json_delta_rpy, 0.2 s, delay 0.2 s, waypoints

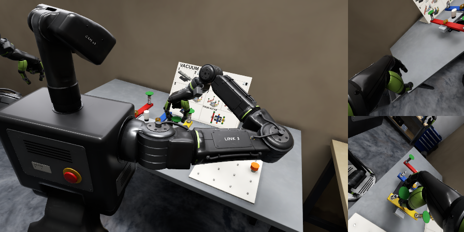R 348 -201 199, 0 0 -100, 7 100 0, 36, tips 16 21 125, 24 72 125, 6 72 125, -10 41 62, -21 39 56. L 331 421 265, 0 0 -100, -94 34 0, 20, tips 15 -22 124, 15 -71 125, 7 -44 74, -10 -40 66, -21 -39 60. Base. Camera -359 -344 660, 83 18 -53, 25 -97 6

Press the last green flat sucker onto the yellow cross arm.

{"right": {"position": {"x": 0.0, "y": 0.7, "z": -7.2}, "rotation": {"roll": 0.1, "pitch": -0.1, "yaw": -0.6}, "grip": 0.23, "thumb": {"thumb_x": -0.2, "thumb_y": 4.6, "thumb_z": -0.7}, "index": {"index_x": -0.2, "index_y": -2.1, "index_z": -0.3}, "middle": {"middle_x": 0.0, "middle_y": -2.0, "middle_z": -0.3}, "ring": {"ring_x": -0.1, "ring_y": 0.2, "ring_z": -0.1}, "little": {"little_x": 0.0, "little_y": -0.1, "little_z": 0.6}}, "left": {"position": {"x": -0.8, "y": -0.8, "z": 0.6}, "rotation": {"roll": 0.1, "pitch": 0.0, "yaw": 0.0}, "thumb": {"thumb_x": -0.7, "thumb_y": 0.8, "thumb_z": 0.1}, "index": {"index_x": -0.2, "index_y": -0.4, "index_z": -0.2}, "middle": {"middle_x": 0.0, "middle_y": 0.2, "middle_z": 0.0}, "ring": {"ring_x": 0.0, "ring_y": 0.1, "ring_z": 0.0}, "little": {"little_x": 0.3, "little_y": 0.0, "little_z": 0.1}}, "base": {"forward": 0.3, "left": -0.1, "turn_left": 0.0}}
